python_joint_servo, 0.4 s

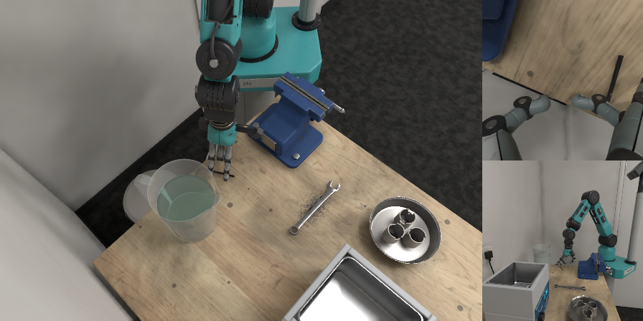R joints 11 28 126 1 27 1, 395 -77 23, 0 -1 -100, 98 -21 0, 21, tips 0 -20 108, 19 83 111, 0 16 109, -19 83 111. Camera 880 -23 861, -47 -2 -88, 2 100 -3
arm.servo_j([0.195, 0.482, 2.191, 0.011, 0.470, 0.011])
arm.gripper.move(0.021)
arm.move_thumb(0.000, -0.020, 0.108)
arm.move_index(0.019, 0.083, 0.111)
arm.move_middle(0.000, 0.016, 0.109)
arm.move_ring(-0.019, 0.083, 0.111)

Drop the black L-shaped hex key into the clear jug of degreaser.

arm.servo_j([0.186, 0.489, 2.134, 0.011, 0.519, -0.025])
arm.move_thumb(0.000, -0.018, 0.107)
arm.move_index(0.019, 0.085, 0.109)
arm.move_middle(0.000, 0.017, 0.109)
arm.move_ring(-0.019, 0.085, 0.109)
